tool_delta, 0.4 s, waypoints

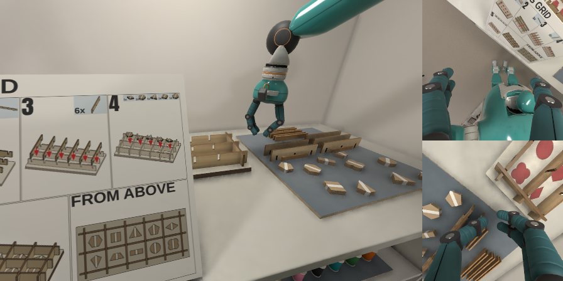R 155 166 429, -6 100 4, -85 -7 52, 14, tips 0 -16 146, 12 15 147, -12 15 146. L -273 -185 -41, 0 100 0, 70 0 72, 126, tips 0 75 145, 12 -74 147, -12 -74 147. Base. Head -46 25. Camera 269, 0 42 91, 100 0 0

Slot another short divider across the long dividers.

R463464496499495557499t500501499i500499500m500500500 L500500500 E500500
